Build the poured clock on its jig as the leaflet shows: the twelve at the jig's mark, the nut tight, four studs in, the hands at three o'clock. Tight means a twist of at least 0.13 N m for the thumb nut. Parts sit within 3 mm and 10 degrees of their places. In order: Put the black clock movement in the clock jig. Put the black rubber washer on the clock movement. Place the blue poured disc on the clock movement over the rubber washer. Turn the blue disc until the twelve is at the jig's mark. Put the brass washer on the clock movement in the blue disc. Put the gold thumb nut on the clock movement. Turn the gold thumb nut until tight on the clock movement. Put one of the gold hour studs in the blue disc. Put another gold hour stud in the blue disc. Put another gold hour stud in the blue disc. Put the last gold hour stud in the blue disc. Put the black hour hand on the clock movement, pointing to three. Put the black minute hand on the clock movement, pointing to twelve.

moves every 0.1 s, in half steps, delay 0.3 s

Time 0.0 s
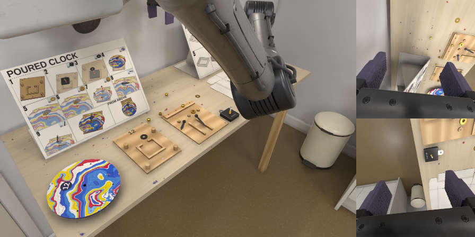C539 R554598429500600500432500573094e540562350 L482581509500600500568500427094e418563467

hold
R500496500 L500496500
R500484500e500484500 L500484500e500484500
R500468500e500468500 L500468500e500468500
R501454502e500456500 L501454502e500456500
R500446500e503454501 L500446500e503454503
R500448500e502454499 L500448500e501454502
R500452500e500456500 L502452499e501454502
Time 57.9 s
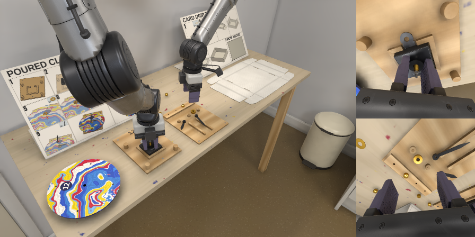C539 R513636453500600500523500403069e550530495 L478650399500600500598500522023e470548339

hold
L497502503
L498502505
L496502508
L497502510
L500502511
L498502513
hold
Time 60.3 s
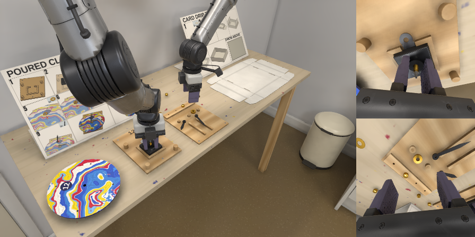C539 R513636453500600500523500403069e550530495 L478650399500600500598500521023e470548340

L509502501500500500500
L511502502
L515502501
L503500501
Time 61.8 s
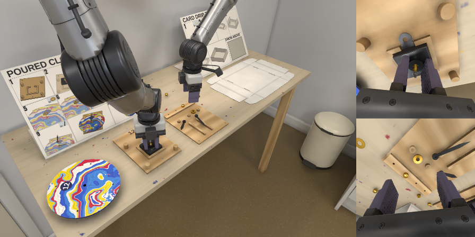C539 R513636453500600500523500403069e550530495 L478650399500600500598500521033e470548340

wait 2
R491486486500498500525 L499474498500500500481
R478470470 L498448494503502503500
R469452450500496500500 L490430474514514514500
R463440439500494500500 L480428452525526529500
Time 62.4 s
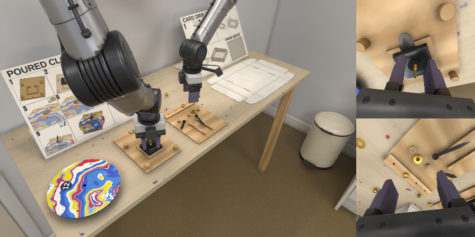C539 R513636453500600500523500403069e550530495 L478650399500600500598500521033e470548339

R458434430500494500500 L470430430532534542500
R458434430500494500500 L469436420537536548500
R458432432500494500500 L467440414536538553500e477442385
R458432432500494500500 L466440412533538556500e470444398
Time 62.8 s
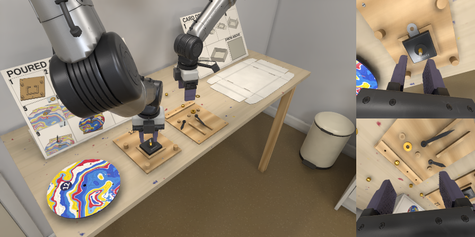C539 R505623441500600500526500404089e550532492 L474634391484597515599515507017e471541319

R454432432500494500500 L465438410530534559500e462450412
R453434434500494500500 L467436410527532563500e452456426
R453434434500494500500 L469434407526530565500
R455436433500494500500e466536446 L469434407524526568500
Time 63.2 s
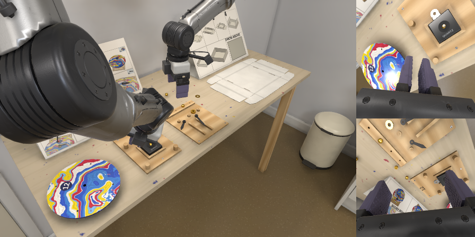C539 R496609427499600500531500405094e548537484 L467622374457579543585551491014e465530297

R457434433500494500500e462536441 L470436406523522568500
R457434435500494500500 L470436406521518569500
R457434435500496500500 L473436408521514569500
R460442438500496500500 L476438411517510566500
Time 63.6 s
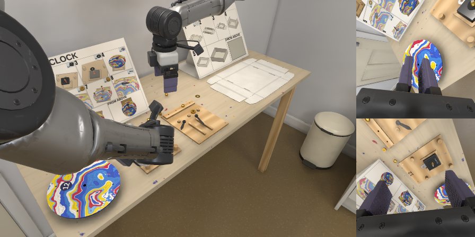C539 R487596413499600500535500406094e542544474 L461608355438546564551585489014e456523287

R468452448500496500500 L482450428515506554500
R478468463 L485464448510502539500
R488484483 L490482474506500523500
R496496495
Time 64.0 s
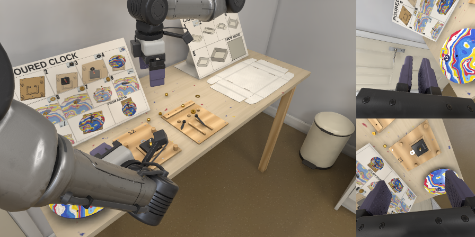C539 R480585402499600500537500407094e535549460 L457597339432512572514599496014e453521285

L500500500
hold
hold
R500506500 L500506500
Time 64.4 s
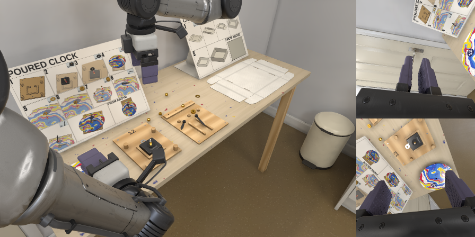C539 R478582399499600500538500408094e533550457 L455594334431500573500600500014e453521285

R500516500e495518504 L500516500e500516500
R500528500e494532502 L500528500e499528498
R498538501500498500500e496544501 L500538500e499538496
R500546500e500544500 L500546500e501546502
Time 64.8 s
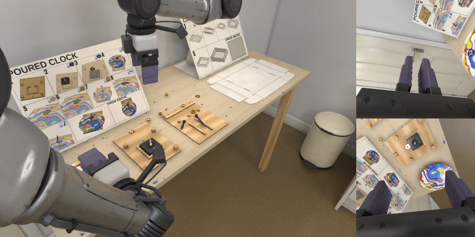C539 R478582399499600500538500407094e533551457 L455595334431500572500600500014e453523285

R500556500e501544502 L500556500e503554508
R500552500e500544500 L500552500e502550506
R500548500e500544500 L500548500e503546503
R500546500e500544500 L500546500e500544500
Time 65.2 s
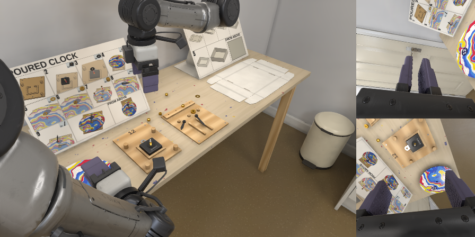C539 R478591399499600500539500408094e532560457 L455603334431500572500600500014e453532286

R500544500e500544500 L500544500e499544498
R500542500e499544498 L500542500e499544498
R499544498e500544500 L500544500e500544500
R500542500e500544500 L500544500e500544500
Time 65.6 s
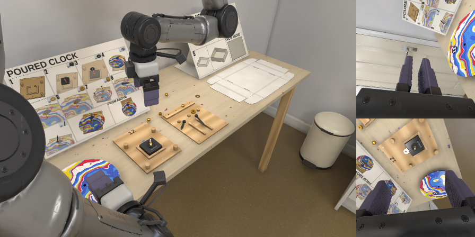C539 R478601399499600500539500408094e532569458 L455614334431500572500600500014e454541286

R501542502e500544500 L500544500e500544500
R500544500e500544500 L500544500e499544498
R502544499e500544500 L500544500e499544498
R500546500e500544500 L500544500e500544500
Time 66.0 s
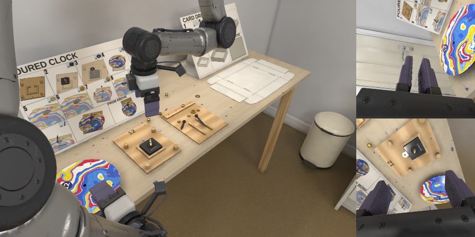C539 R478611399499600500539500408094e532578458 L455624334431500572500600500014e454550286

R500544500e500544500 L500542500e500542500
R500542500e499544498 L500542500e500542500
R500542500e499544498 L500544500e499544498
R500544500e500546500 L500546500e500544500
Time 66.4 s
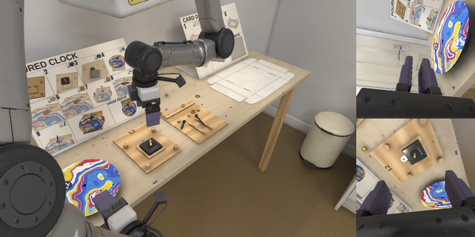C539 R478620399499600500539500408094e532587458 L455633334431500572500600500014e454559286

R500542500e499546498 L500542500e499542496
R500532500e499546496 L500532500e497536491
R500520500e499532496 L500520500e495524491
Re499514498
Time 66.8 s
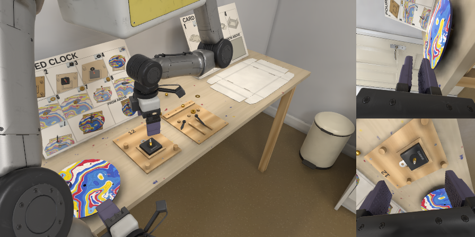C539 R478628399499600500539500408094e532596457 L455641334431500572500600500014e454568286

R500504500 L500502500
hold
R500502500
hold
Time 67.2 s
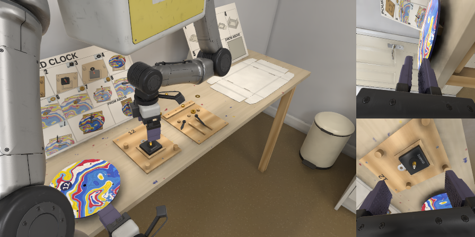C539 R478632399499600500539500408094e532600457 L455644334431500572500600500014e453571284

L499502503
L495512508
L489524517
L485530523
L485530523500502500500
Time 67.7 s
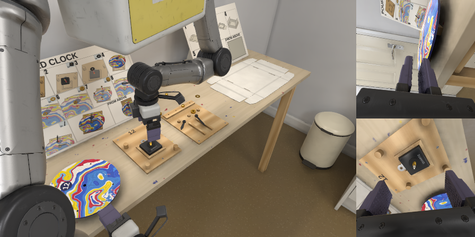C539 R478632399499600500539500408094e532600457 L455644334431500572500600500014e453572285

L482520521
L480508522
L480500522
L483498519
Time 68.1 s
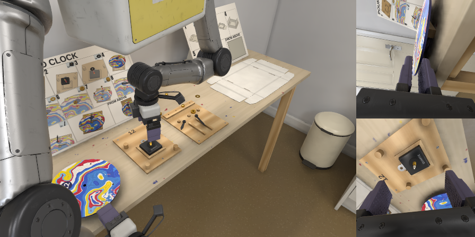C539 R478632399499600500539500408094e532600457 L452650339432500573500600500014e453576289

L490500514
L493502509
hold
L498500501
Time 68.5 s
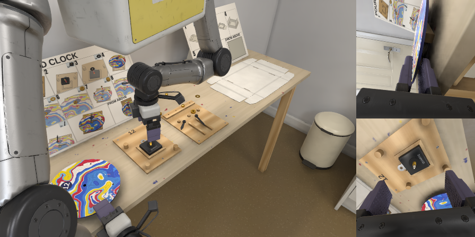C539 R478632399499600500539500408094e532600457 L449650343432500573500600500014e451577289

L500500500500500500486
hold
L500500500
hold
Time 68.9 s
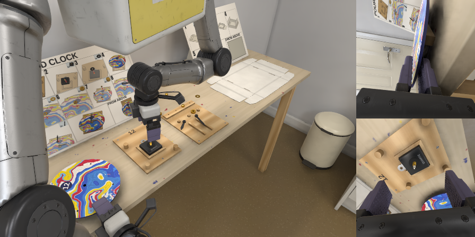C539 R478632399499600500539500408094e532600457 L448650344432500573500600500014e451577289

hold
hold
hold
hold
hold
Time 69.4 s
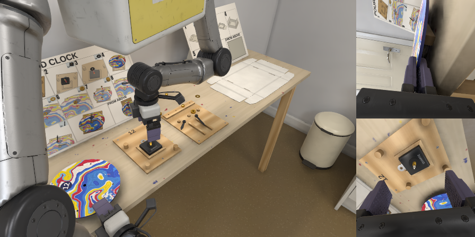C539 R478632399499600500539500408094e532600457 L448650344432500573500600500004e450577289

hold
L500492500
L500482500
L506474504
L515470512
L529468528
L540472539
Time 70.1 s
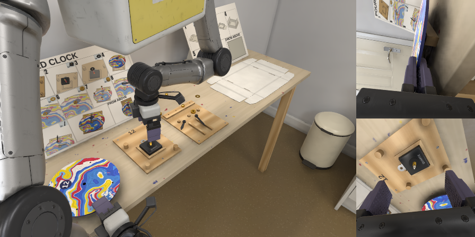C539 R478632399499600500539500408094e532600457 L448647344432500573500600500004e450575287

L554476550
L566482559
L575488566
L578492570
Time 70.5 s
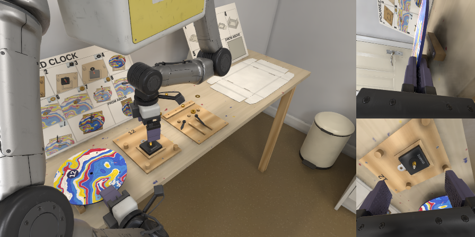C539 R478632399499600500539500408094e532600457 L456642351432500573500600500004e454574287

L577494572
L575496571e563518550
L571496566
L567496561
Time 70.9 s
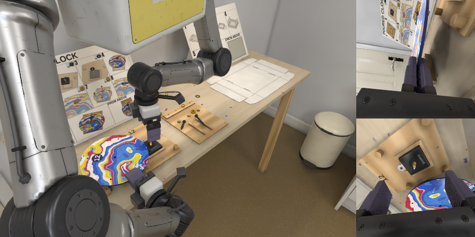C539 R478632399499600500539500408094e532600457 L471640365431500573500600500004e465578294

L558498555
L548498551
L538498540
L529500528
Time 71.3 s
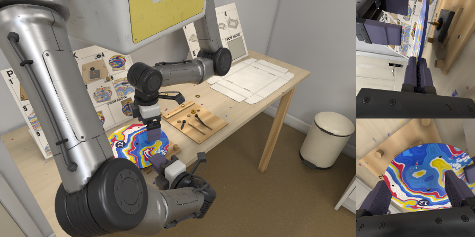C539 R478632399499600500539500408094e532600457 L486639379431500573500600500004e475581305

L518502515
L510500509
hold
L501500502
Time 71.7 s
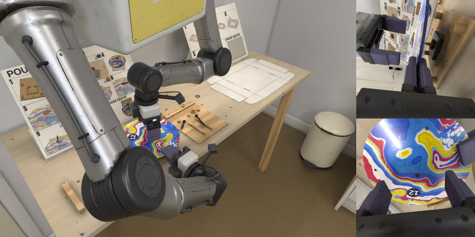C539 R478632399499600500539500408094e532600457 L492639384432500573500600500004e480582311

hold
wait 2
L496504501503500501500
L492508503
L494510502502500499500
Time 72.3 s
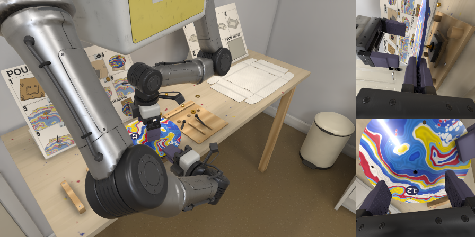C539 R478632399499600500539500408094e532600457 L492639385432500573500600500004e480582311

L498510501
L502512499
L502514499
L500512500
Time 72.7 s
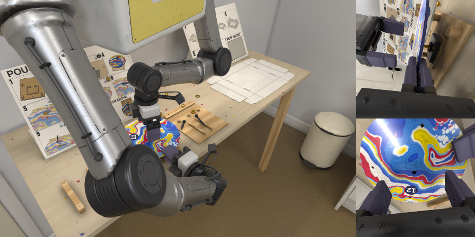C539 R478632399499600500539500408094e532600457 L491642385432500573500600501004e480583312

L500512500
L500512500
L500510500
hold
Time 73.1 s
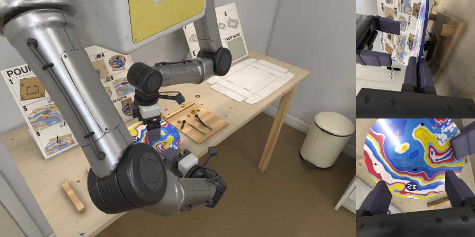C539 R478632399499600500539500408094e532600457 L491644385432500573500600501004e480585315

hold
L500500500
hold
hold
hold
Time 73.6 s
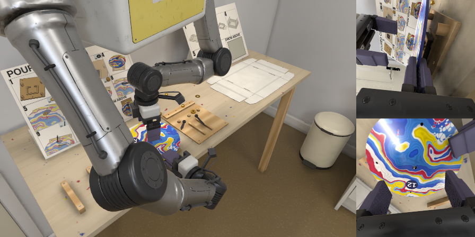C539 R478632399499600500539500408094e532600457 L491645385432500573500600501004e480585316

L500502500
L501504502
L501508502
L501508502
L500510500
L500510500
L498510501
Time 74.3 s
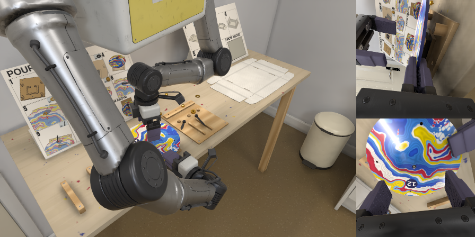C539 R478632399499600500539500408094e532600457 L491647385432500573500600501004e480586317

L498510501
L500508500
L500504500
L500498500
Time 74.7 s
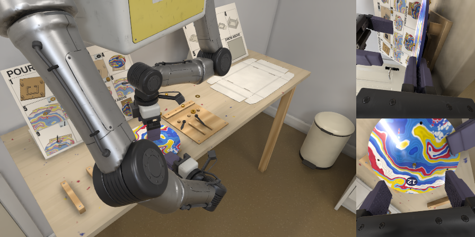C539 R478632399499600500539500408094e532600457 L491649385432500573500600501004e480587319

L500498500
hold
hold
hold
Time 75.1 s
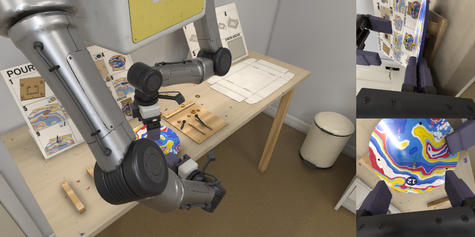C539 R478632399499600500539500408094e532600457 L491649385432499573500600501004e480587320

hold
L500500500500500500515
L500500500500500500511
hold
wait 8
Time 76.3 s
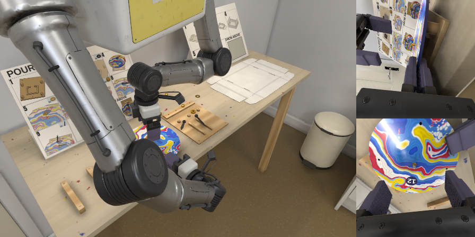C539 R478632399499600500539500408094e532600457 L491649385432500573500600501010e480587320

hold
R501518504
R502536506
R502550506 L500502500
R501552502
